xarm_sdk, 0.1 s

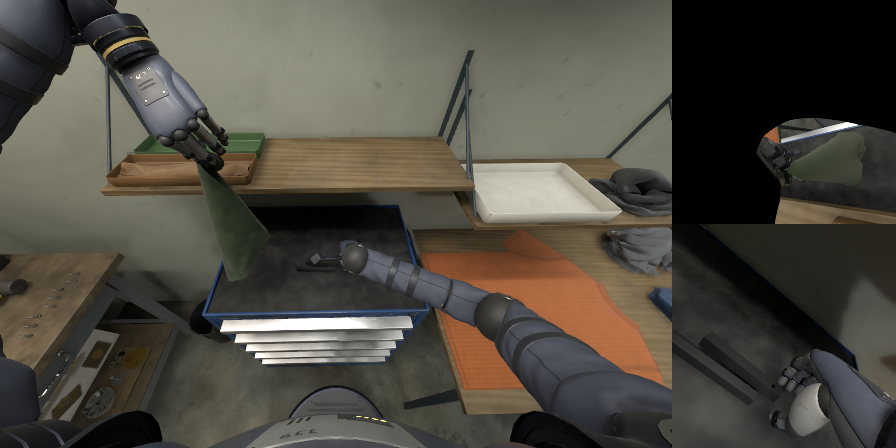R 536 -32 978, 1 1 -100, 100 2 1, 32, tips 15 23 124, 21 70 125, 4 70 125, -13 71 122, -28 73 109. L 470 225 1432, 36 -13 -92, 83 49 26, 0, tips 11 -42 125, 20 -50 125, 5 -52 126, -13 -47 122, -27 -49 109. Base. Head 0 49. Camera 129 0 1645, 66 0 -75, 0 -100 0
right.set_servo_cartesian([536.3, -32.1, 977.5, 179.5, -0.3, 91.3])
right.set_gripper_position(282)
right.move_thumb(14.9, 23.5, 124.1)
right.move_index(20.9, 70.3, 125.2)
right.move_middle(3.7, 70.4, 125.4)
right.move_ring(-12.8, 71.5, 122.0)
right.move_little(-27.8, 73.0, 109.4)
left.set_servo_cartesian([470.0, 225.5, 1431.8, 164.4, 16.4, 116.2])
left.set_gripper_position(0)
left.move_thumb(11.1, -42.1, 124.7)
left.move_index(19.8, -49.5, 125.3)
left.move_middle(4.6, -52.5, 126.1)
left.move_ring(-12.5, -46.9, 121.7)
left.move_little(-27.1, -48.8, 109.1)
base.move(0.0, 0.0, 0.0)
head.move(0.1, 48.6)

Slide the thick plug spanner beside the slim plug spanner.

right.set_servo_cartesian([534.4, -46.3, 977.4, 179.5, -0.3, 91.1])
right.set_gripper_position(285)
right.move_thumb(15.3, 23.5, 124.1)
right.move_index(20.9, 70.1, 125.3)
right.move_middle(3.7, 70.2, 125.3)
right.move_ring(-12.8, 71.7, 122.0)
right.move_little(-27.7, 73.4, 109.4)
left.move_thumb(18.0, -68.0, 113.7)
left.move_index(19.4, -35.2, 119.2)
left.move_middle(4.2, -44.4, 122.7)
left.move_ring(-12.5, -46.8, 121.7)
left.move_little(-27.0, -48.8, 109.1)
